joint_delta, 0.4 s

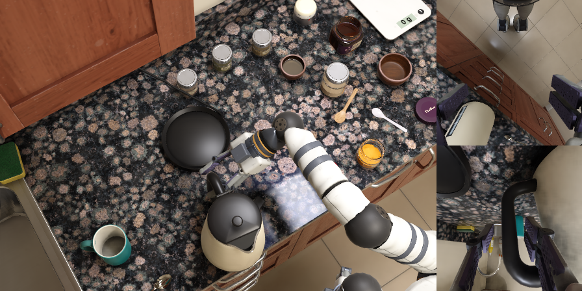R joints 158 -10 -53 78 93 -80 -95, 596 -270 127, 63 47 -62, -60 80 0, 50. L joints 170 4 86 74 -34 -105 76, 280 -28 204, 0 0 -100, 0 100 0, 120. Torso joints 380. Camera 473 174 1434, 9 -38 -92, -97 -23 0

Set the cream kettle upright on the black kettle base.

R496497505500504507500500
